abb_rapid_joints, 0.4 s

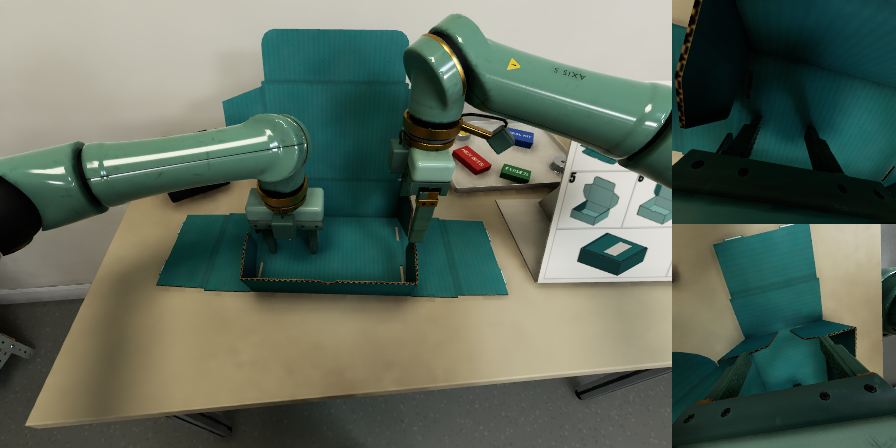R joints 99 28 -82 93 -130 121 -65, 525 -116 103, -10 1 -100, -99 2 10, 95. L joints 92 23 -88 94 112 -106 104, 521 75 15, 0 0 -100, -1 -100 0, 60. Torso joints 207. Base. Head 0 50. Camera 201 0 455, 64 0 -77, 0 -100 0
T_ROB_R: MoveAbsJ [99.4,28.1,-82.1,93.1,-130.4,121.1,-65.1], vmax, fine, tool0;
T_ROB_R: g_MoveTo 95.1;
T_ROB_L: MoveAbsJ [91.9,23.2,-88.2,94.1,111.9,-106.1,103.9], vmax, fine, tool0;
T_ROB_L: g_MoveTo 59.8;
Set_torso [206.6];
Set_base [0.0,0.0,0.0];
Set_head [0.1,50.0];

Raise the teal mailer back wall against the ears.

T_ROB_R: MoveAbsJ [97.7,29.4,-81.8,97.6,-130.0,121.3,-62.0], vmax, fine, tool0;
T_ROB_R: g_MoveTo 94.8;
T_ROB_L: MoveAbsJ [90.6,23.2,-88.4,93.4,110.4,-105.1,103.5], vmax, fine, tool0;
T_ROB_L: g_MoveTo 60.0;
Set_torso [205.8];
Set_base [0.0,-0.2,0.0];
